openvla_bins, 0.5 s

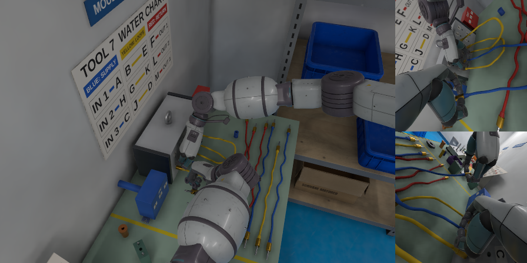R -46 118 1147, -24 61 76, -34 68 -65, 0, tips 27 42 133, 28 67 135, 9 56 78. L -15 205 975, -40 76 51, 47 65 -60, 1, tips 26 -42 134, 31 -70 135, 9 -56 78. Base. Camera 961, 0 -68 -73

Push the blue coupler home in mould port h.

137 130 125 128 128 128 0 128 128 128 128 128 128 128 128 128 128 128 128 128 128 128 0 128 128 128 128 128 128 128 128 128 128 128 128
